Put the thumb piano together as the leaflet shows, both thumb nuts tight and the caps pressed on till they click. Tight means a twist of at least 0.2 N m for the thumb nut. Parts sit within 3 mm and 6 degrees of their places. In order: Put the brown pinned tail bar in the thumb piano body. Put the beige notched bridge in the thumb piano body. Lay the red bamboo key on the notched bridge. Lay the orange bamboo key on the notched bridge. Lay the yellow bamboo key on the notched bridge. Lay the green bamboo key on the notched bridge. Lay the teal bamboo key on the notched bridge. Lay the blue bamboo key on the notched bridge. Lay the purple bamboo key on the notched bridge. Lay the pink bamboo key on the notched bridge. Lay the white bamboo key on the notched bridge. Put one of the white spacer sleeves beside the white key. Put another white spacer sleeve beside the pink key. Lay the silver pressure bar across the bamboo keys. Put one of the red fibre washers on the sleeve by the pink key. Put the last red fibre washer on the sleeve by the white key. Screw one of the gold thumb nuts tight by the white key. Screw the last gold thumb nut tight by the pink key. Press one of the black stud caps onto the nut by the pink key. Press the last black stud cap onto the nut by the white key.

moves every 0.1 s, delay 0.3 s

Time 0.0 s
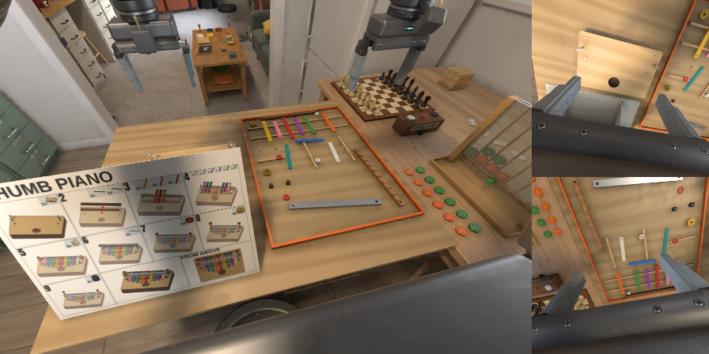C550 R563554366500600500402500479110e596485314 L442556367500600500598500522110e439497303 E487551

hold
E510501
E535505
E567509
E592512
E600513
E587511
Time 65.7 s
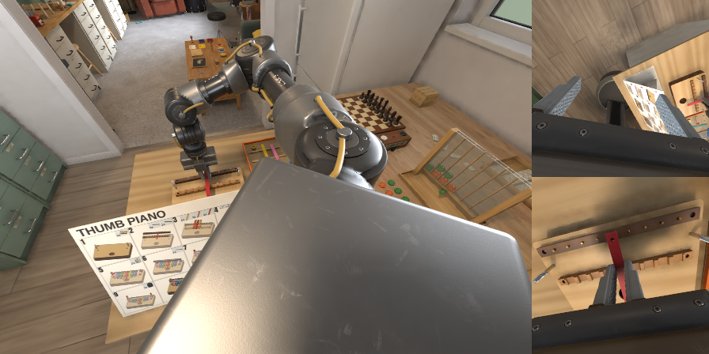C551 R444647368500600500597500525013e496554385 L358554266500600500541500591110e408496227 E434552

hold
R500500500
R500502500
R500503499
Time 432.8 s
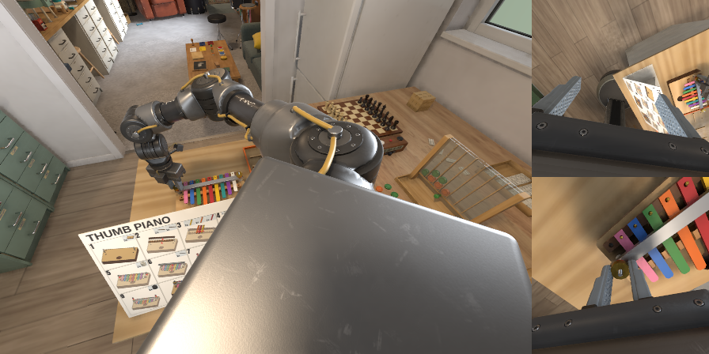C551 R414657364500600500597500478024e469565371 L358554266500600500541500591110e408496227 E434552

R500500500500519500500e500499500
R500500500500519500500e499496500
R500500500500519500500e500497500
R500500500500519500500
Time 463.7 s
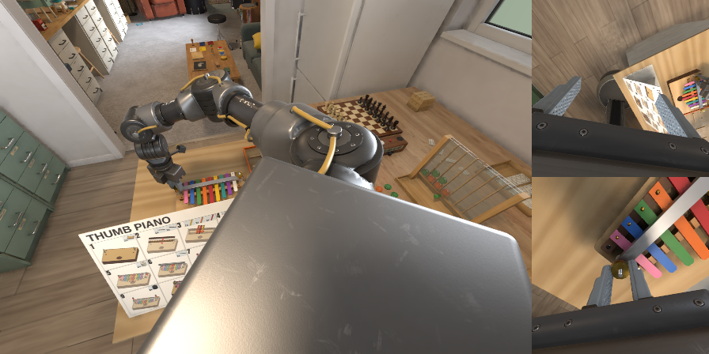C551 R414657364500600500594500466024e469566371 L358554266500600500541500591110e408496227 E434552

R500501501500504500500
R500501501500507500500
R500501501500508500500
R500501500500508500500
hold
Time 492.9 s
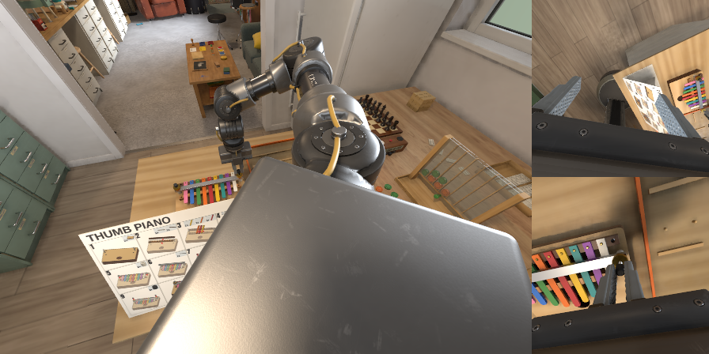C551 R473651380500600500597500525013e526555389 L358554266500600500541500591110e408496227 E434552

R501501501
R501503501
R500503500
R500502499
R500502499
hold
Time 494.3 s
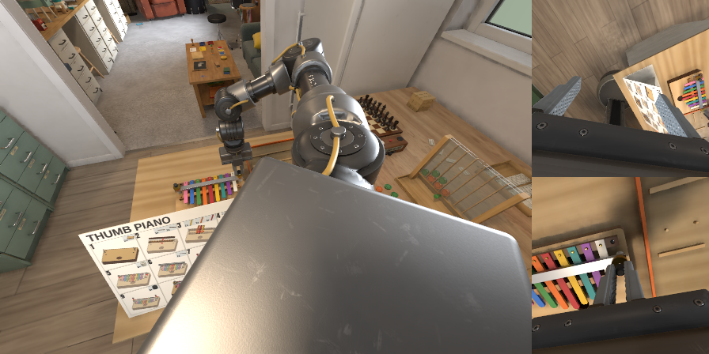C551 R473653380500600500597500525013e525555389 L358554266500600500541500591110e408496227 E434552

hold
R500501500
hold
hold
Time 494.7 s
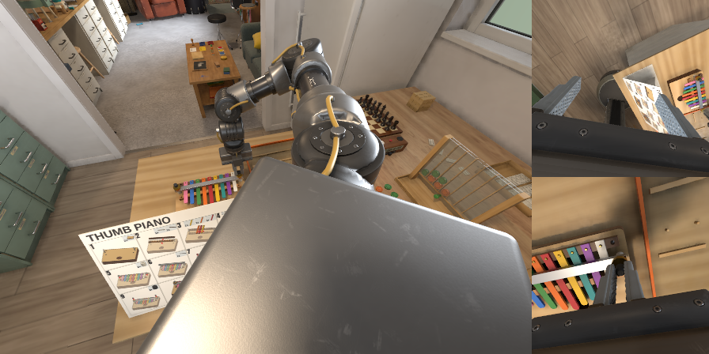C551 R473654380500600500597500525013e525556389 L358554266500600500541500591110e408496227 E434552

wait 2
R500501500
hold
R501502500
R501503500
hold
R501504500
R501505500
R501506500
hold
R501506501
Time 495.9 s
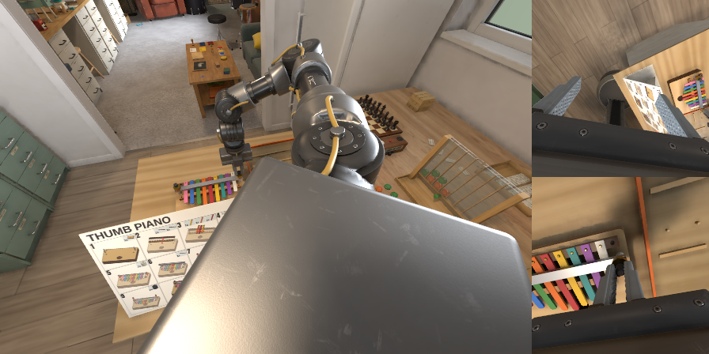C551 R473654380500600500597500525013e525556389 L358554266500600500541500591110e408497227 E434552

hold
R501507500
hold
hold
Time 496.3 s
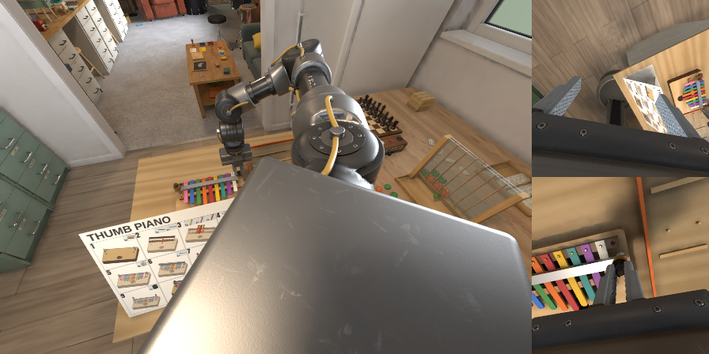C551 R473654380500600500597500525013e525556389 L358554266500600500541500591110e408497227 E434552

hold
R501506500
R501505501
R501504501
R501502500
R501501501
R500500501
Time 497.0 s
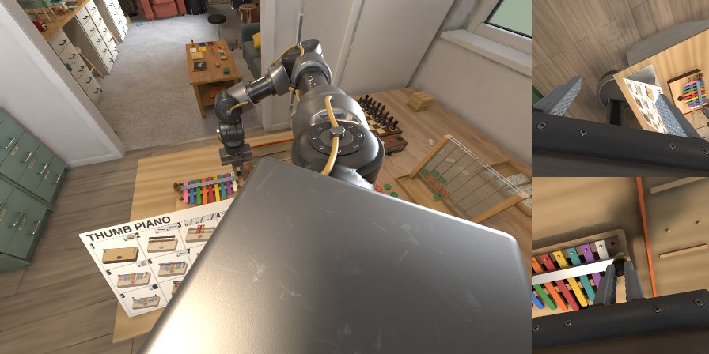C551 R473654380500600500597500525013e525556389 L358554266500600500541500591110e408497227 E434552

R500498501
R500497501500500500500
hold
R500496500
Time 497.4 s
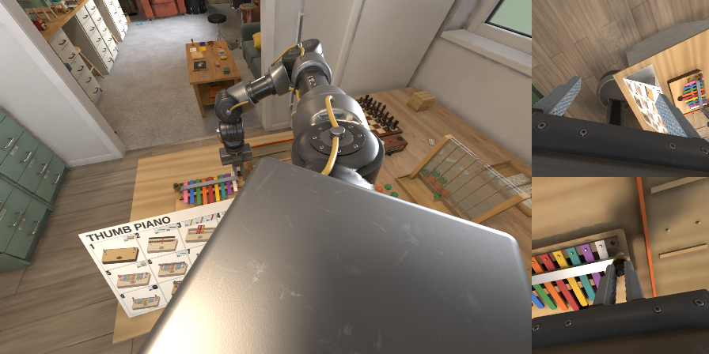C551 R473654380500600500597500525013e525556389 L358554266500600500541500591110e408496227 E434552

hold
R501497499
hold
hold
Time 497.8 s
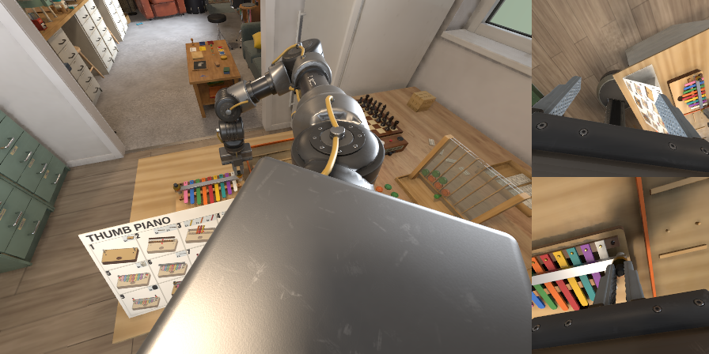C551 R473654380500600500597500525013e525556388 L358554266500600500541500591110e408496226 E434552

hold
R501499500
hold
R501499499
R501499499
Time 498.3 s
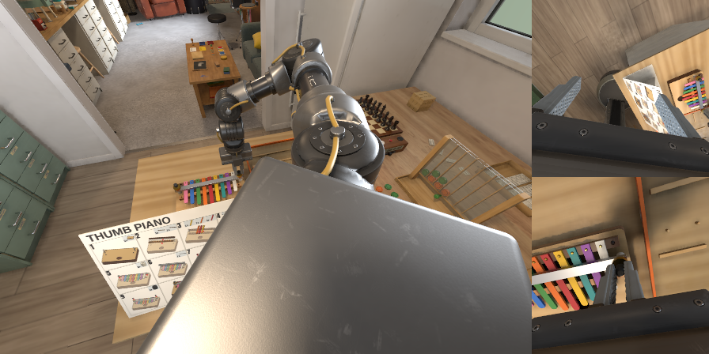C551 R473654380500600500597500525013e526556388 L358554266500600500541500591110e408496227 E434552

hold
R500499499
hold
hold
R500499499500500500520
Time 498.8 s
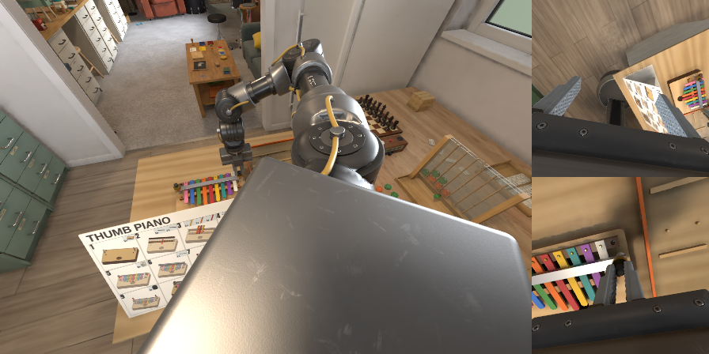C551 R473654380500600500597500525013e526556388 L358554266500600500541500591110e408496227 E434552

hold
hold
R500499500
hold
hold
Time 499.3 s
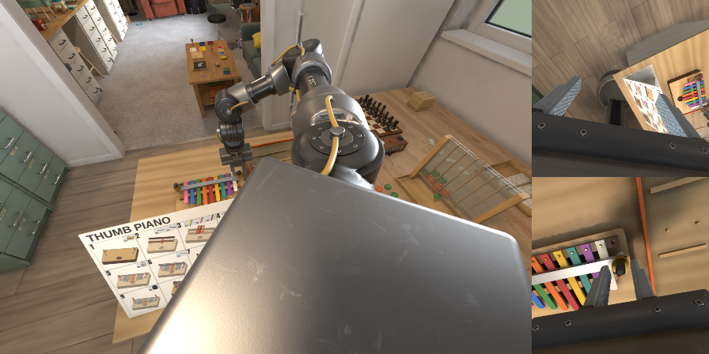C551 R473654380500600500597500525033e525556389 L358554266500600500541500591110e408496227 E434552

hold
hold
R501490500500500500512
R501480500500500500535
R498468500e504485501
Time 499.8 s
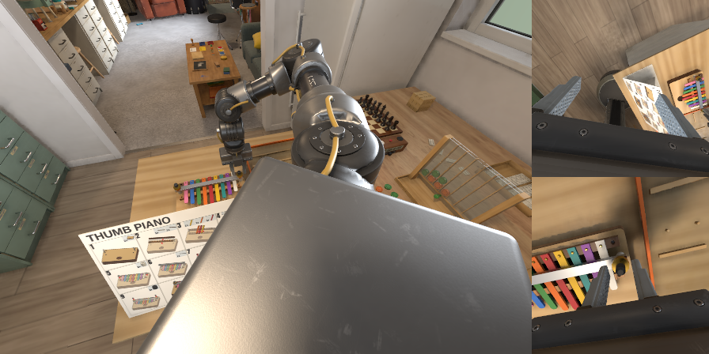C551 R473654380500600500597500525033e525556388 L358554266500600500541500591110e408496227 E434552

R493461499500500500540
R484459501500499500536
R477462503500499499538e481478500
R474467504e475473500
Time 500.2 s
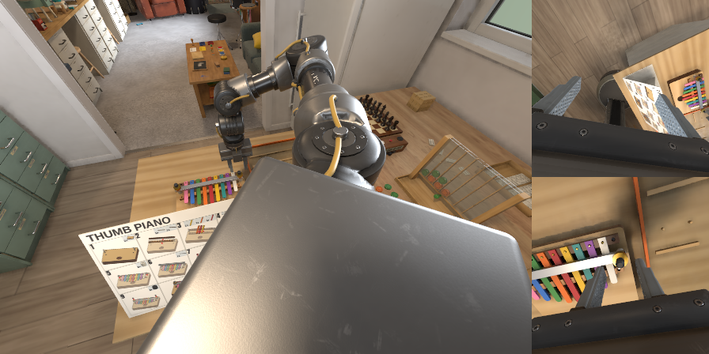C551 R473646380500600500597500525051e527552389 L358554266500600500541500591110e408496227 E434552

R476471505500499499515e477472499
R483479504e483479498
R489485503e489484498
R495492501e495491499
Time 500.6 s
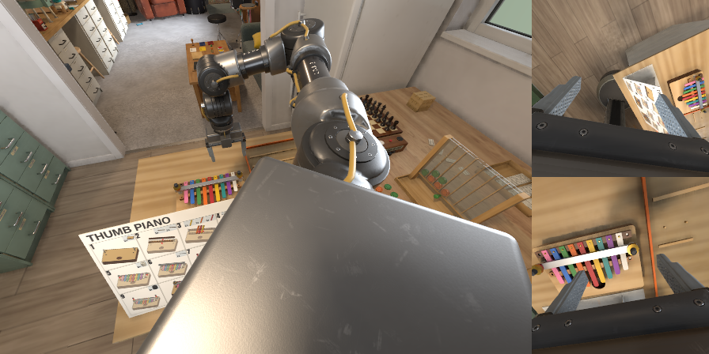C551 R464630381500600500597500526103e521544389 L358555266500600500541500591110e408497227 E434552

Re499496500
hold
hold
R500500500
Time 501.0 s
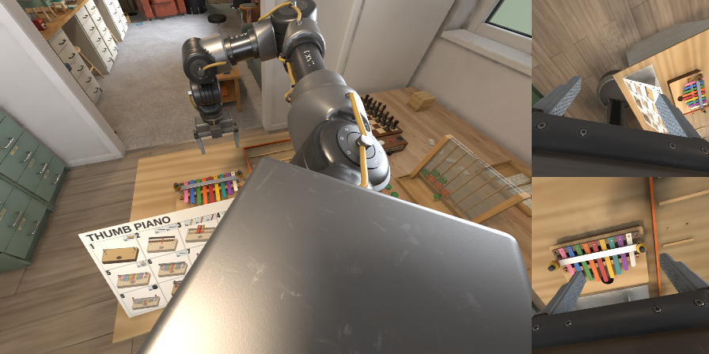C551 R459623382500600500596500527109e516536388 L358554266500600500541500591110e408496227 E434552

hold
hold
hold
hold
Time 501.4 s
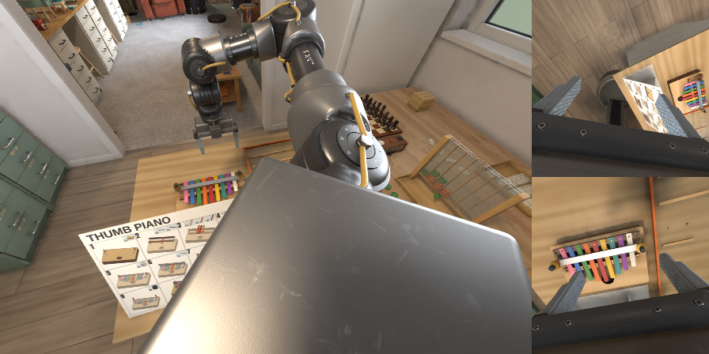C551 R459624382501600500596499527109e516536388 L358554266500600500541500591110e408497227 E434552

hold
hold
hold
hold
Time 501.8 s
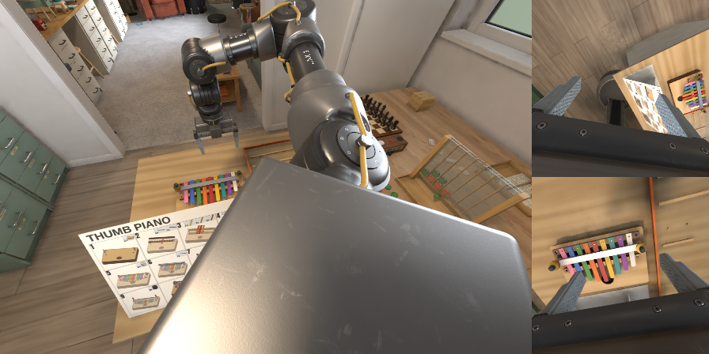C551 R459624382501600500596499527109e516536388 L358554266500600500541500591110e408497227 E434552

hold
hold
hold
hold
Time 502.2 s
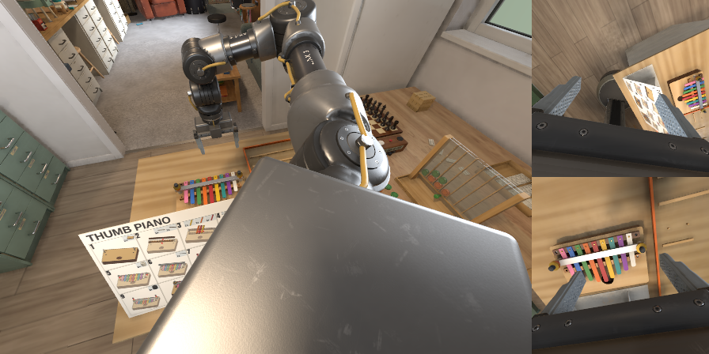C551 R459624382501600500596499527109e516536388 L358554266500600500541500591110e408497227 E434552

done
